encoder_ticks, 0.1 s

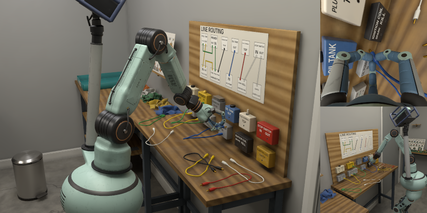R joints -26 20 122 -104 36 -42, 528 111 123, 71 -25 -65, -62 22 -76, 8, tips 0 -10 131, 11 7 132, -13 4 132. Torso joints 280. Base. Camera -280 -1251 714, 32 90 -29, 94 -35 -2
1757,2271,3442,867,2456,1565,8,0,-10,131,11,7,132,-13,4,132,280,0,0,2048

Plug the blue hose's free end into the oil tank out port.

1754,2286,3404,1039,2473,1479,0,0,-9,131,-4,5,122,1,0,122,280,0,0,2048
